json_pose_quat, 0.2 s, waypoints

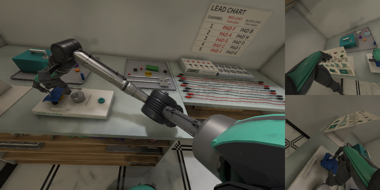R 603 70 880, 7 -1 -100, 50 87 3, 28, tips 16 18 107, 16 77 108, 6 45 63, -10 42 56, -22 42 51. L 589 287 1180, 0 1 -100, -100 -1 0, 96, tips 15 12 123, 21 -106 124, 4 -106 125, -13 -107 122, -28 -104 102. Base. Head -31 33. Camera 171 -45 1218, 58 -43 -69, -50 -86 11
{"right": {"position": [0.603, 0.070, 0.880], "rotation": [0.036, 0.259, 0.965, 0.005], "gripper": 0.028, "thumb": [0.016, 0.018, 0.107], "index": [0.016, 0.077, 0.108], "middle": [0.006, 0.045, 0.063], "ring": [-0.010, 0.042, 0.056], "little": [-0.022, 0.042, 0.051]}, "left": {"position": [0.589, 0.287, 1.180], "rotation": [0.000, -0.709, 0.705, 0.003], "gripper": 0.096, "thumb": [0.015, 0.012, 0.123], "index": [0.021, -0.106, 0.124], "middle": [0.004, -0.106, 0.125], "ring": [-0.013, -0.107, 0.122], "little": [-0.028, -0.104, 0.102]}, "base": [0.000, 0.000, 0.000], "head": [-0.533, 0.579]}

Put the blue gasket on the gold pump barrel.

{"right": {"position": [0.603, 0.070, 0.879], "rotation": [0.035, 0.259, 0.965, 0.005], "gripper": 0.013, "thumb": [0.016, 0.024, 0.105], "index": [0.017, 0.069, 0.106], "little": [-0.021, 0.042, 0.051]}, "left": {"position": [0.590, 0.287, 1.179]}}
